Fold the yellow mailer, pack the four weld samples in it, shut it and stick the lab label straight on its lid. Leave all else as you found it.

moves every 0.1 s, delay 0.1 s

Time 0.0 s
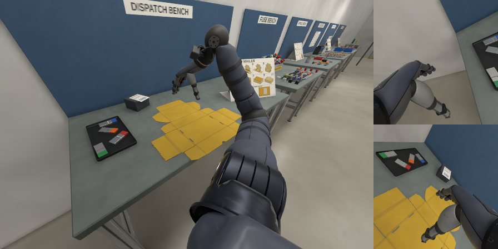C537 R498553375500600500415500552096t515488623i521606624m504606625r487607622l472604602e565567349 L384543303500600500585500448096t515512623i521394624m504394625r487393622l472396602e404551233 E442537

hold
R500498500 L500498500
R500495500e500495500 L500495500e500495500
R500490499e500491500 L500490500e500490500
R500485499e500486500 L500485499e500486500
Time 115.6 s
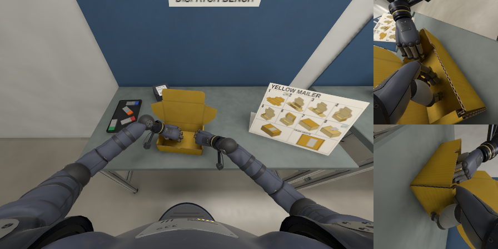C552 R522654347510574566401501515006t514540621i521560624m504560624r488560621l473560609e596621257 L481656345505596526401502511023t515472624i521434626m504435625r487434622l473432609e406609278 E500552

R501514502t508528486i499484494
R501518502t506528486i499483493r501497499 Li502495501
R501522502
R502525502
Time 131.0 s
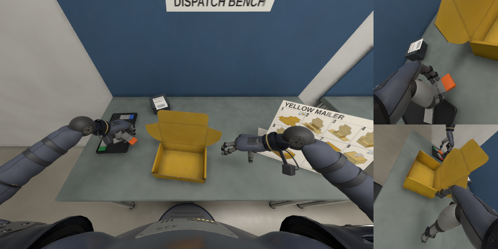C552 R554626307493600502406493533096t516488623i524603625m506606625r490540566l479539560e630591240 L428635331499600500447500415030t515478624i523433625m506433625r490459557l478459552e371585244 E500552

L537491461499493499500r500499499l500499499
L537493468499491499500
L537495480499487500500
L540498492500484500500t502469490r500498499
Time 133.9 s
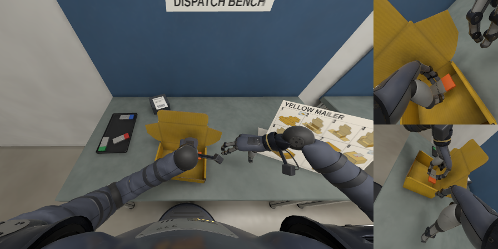C552 R554626307493600502406493533096t516488623i524604625m506606625r490540566l479539560e630590239 L506641313500600503490503401030t515478624i523433625m506433625r490456555l478458551e432627262 E500552

L499534499505501499500e485502487
L499525499e490501492
L500518500t502476493i499512496m500512496e495501495
L500510500t500492499i500504499m500504499
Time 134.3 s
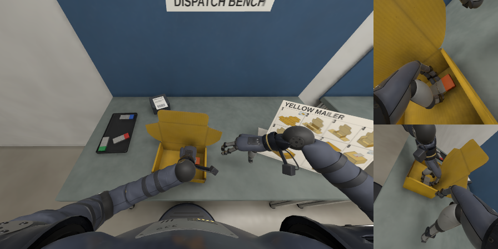C552 R554625307493600502406493533096t516488623i524604625m506606625r490540566l479539560e630590240 L506655314501600509489509401030t515478624i523433625m506433625r490456555l478458551e428628258 E500552

Lt500501500i500499500m500499500
Lt500502500i500498500m500498500
Lt500504500i499497500m500497500
Lt500505500i500497500m500497500
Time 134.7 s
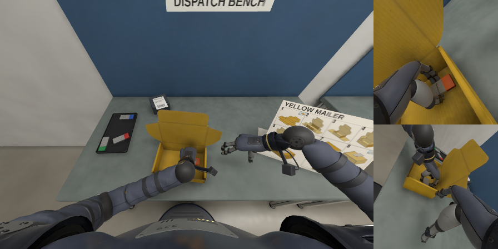C552 R554625307493600502406493533096t516488623i524604625m506606625r490540566l479539560e630590240 L506656314501600509489509401034t515478624i523430625m506430625r490456555l478458551e428628258 E500552

Li500497500m500496500r500502504l500502504
Lm500496500l500501503
Lm500496500r500502507l501502506
Lt500505501m500496500r500501504l501501503
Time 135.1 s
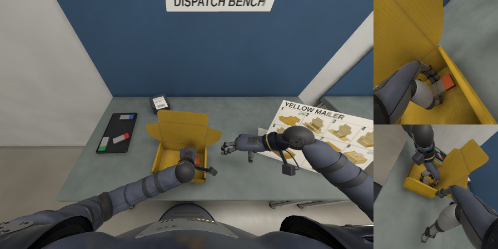C552 R554625307493600502406493533096t516488623i524604625m506606625r490540566l479539560e630590240 L506656314501600509489509401036t515478624i523426626m506428625r490458559l478460554e428628258 E500552

Lm500496500l500500503
Lt500506501m501495500r500500502l500500502
Ll501501502
L500498501t500507502r500500502l501501502
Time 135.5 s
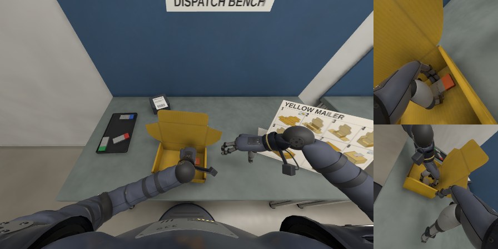C552 R554625307493600502406493533096t516488623i524604625m506606625r490540566l479539560e630590240 L506656314501600509489509401037t515478624i523426626m507426625r490459564l479461558e428628258 E500552

L500480500t500507501r500500502
L499460500t500504501m500498500
L494453499500499500500t500498500m499502500e507496515
L485458499499497500500t500496499m499503500
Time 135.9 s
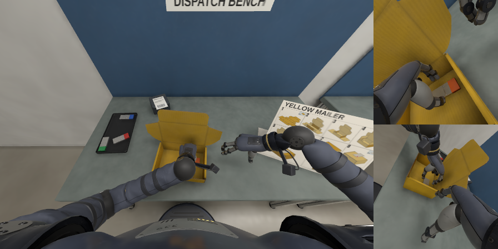C552 R554625307493600502406493533096t516488623i524604625m506606625r490540566l479539560e630590240 L505642313501600509489509401045t515484625i523426626m507423625r490459566l479461559e430627262 E500552

L469474500499494500500
L455489502499492500500
L449496503498491500500
L449497503498491500500e463491488
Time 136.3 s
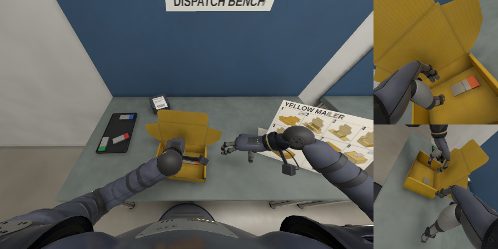C552 R554625307493600502406493533096t516488623i524604625m506606625r490540566l479539560e630590240 L488635314501600507500507400040t515481624i523426626m506425625r490459566l479461559e420625259 E500552

L449497503499491500500e462488488
L449496503499491500500e462488485
L448496503499490500500e464486483
L448497503499490501500e464482482
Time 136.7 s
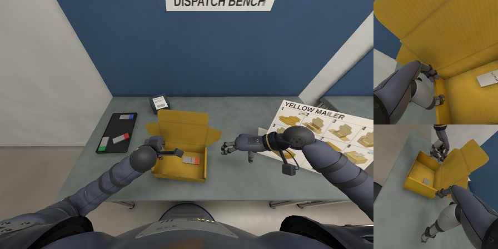C552 R554625307493600502406493533096t516488623i524604625m506606625r490540566l479539560e630590240 L465633315501600505515505401040t515481624i523426626m506425625r490459566l479461559e403620252 E500552

L449497505499491501500
L450497509498491500500t500501500i500499500m500499500
L452499516498490500500
L454500522499490500500t500502500i500498500m500498500
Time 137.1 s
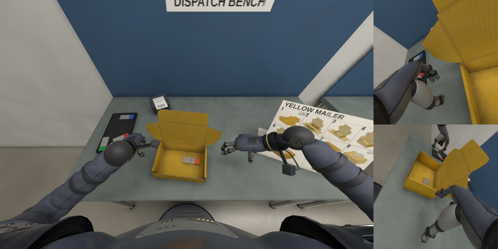C552 R554625307493600502406493533096t516488623i524604625m506606625r490540566l479539560e630590240 L445632317500600503527503404041t515481624i523426626m506425625r490459566l479461559e392613247 E500552

L457501527499491500500
L460501531499491500500t500502500i500497500m500498500
L461501534499491500500t500502500
L462501534499491500500t500502500i500498500m500498500e496492513
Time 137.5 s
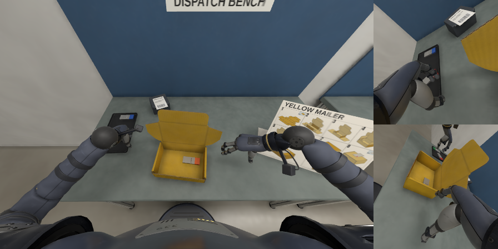C552 R554625307493600502406493533096t516488623i524604625m506606625r490540566l479539560e630590240 L424633331500600501542500409046t515483624i523423626m506423625r490459566l479461559e386607247 E500552

L461504532500491501500e497493512
L461510530500492501500e498496509
L462520525
L465526519500498500500
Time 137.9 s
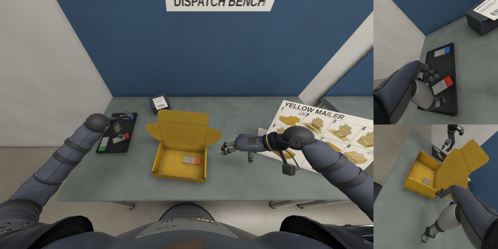C552 R554625307493600502406493533096t516488623i524604625m506606625r490540566l479539560e630590239 L407637344500600499551499414048t515484624i523422626m506421625r490459566l479461559e384604251 E500552

L478518509
L493506502
hold
hold
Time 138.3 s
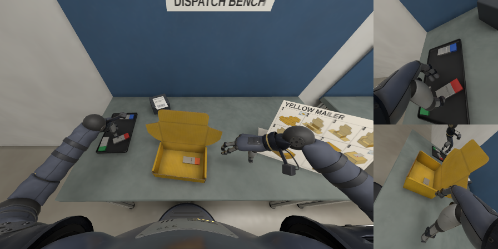C552 R554625307493600502406493533096t516488623i524604625m506606625r490540566l479539560e630590240 L401642347500600499552499415048t515484624i523422626m506421625r490459566l479461559e384604251 E500552

hold
L502519501
L502537501500499500500
L501537500
